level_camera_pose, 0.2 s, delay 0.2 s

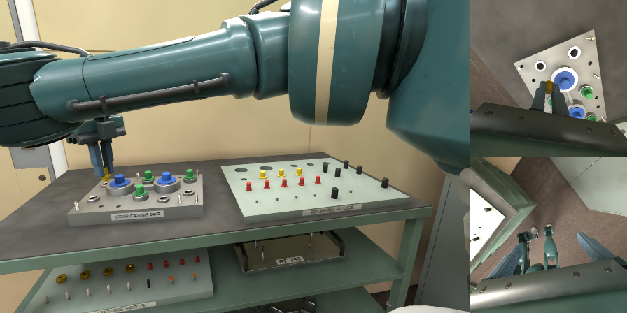R 583 44 437, 0 100 0, 94 0 -35, 110. L -305 191 539, 1 100 0, 46 0 89, 13. Base. Camera 292, 0 29 96, 100 1 0
R646511359500600500594500465110 L424548385501600500546500589013 B500500500

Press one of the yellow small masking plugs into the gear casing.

L416554382500600500546500589000
